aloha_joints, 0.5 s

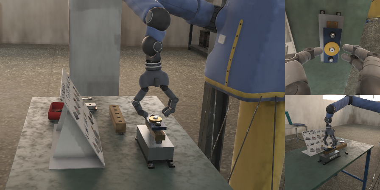R joints 106 0 -106 98 -69 19 20, 626 231 155, -10 4 -99, -97 19 11, 55, tips 0 -40 164, 15 38 165, -15 38 166. Torso joints 725. Base. Camera 1184 1356 604, -39 -88 -29, -92 39 5
[1.855, 0.001, -1.845, 1.709, -1.202, 0.336, 0.350, 0.36, 0.000, -0.040, 0.164, 0.015, 0.038, 0.165, -0.015, 0.038, 0.166, 0.725, 0.000, 0.000, 0.000]

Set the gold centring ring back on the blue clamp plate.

[1.964, -0.011, -1.753, 1.815, -1.256, 0.371, 0.478, 0.80, 0.000, -0.078, 0.177, 0.015, 0.071, 0.178, -0.015, 0.071, 0.178, 0.725, 0.000, 0.000, 0.000]
